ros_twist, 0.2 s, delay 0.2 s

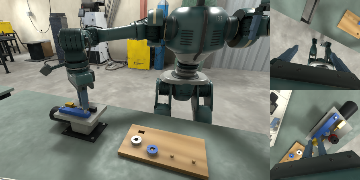R 455 -447 153, 0 0 -100, -74 -67 0, 18. L 310 168 361, 0 0 -100, 0 -100 0, 110. Base. Camera 869 -229 420, -89 -9 -44, -10 100 0

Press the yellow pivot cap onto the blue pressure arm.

right_twist: {linear: {x: 0.001, y: 0.001, z: -0.028}, angular: {x: 0.00, y: 0.00, z: 0.00}}
right_gripper: {position: 0.000}
left_twist: {linear: {x: 0.000, y: 0.000, z: 0.000}, angular: {x: 0.00, y: 0.00, z: 0.00}}
left_gripper: {position: 0.110}
cmd_vel: {linear: {x: 0.000, y: 0.000}, angular: {z: 0.00}}
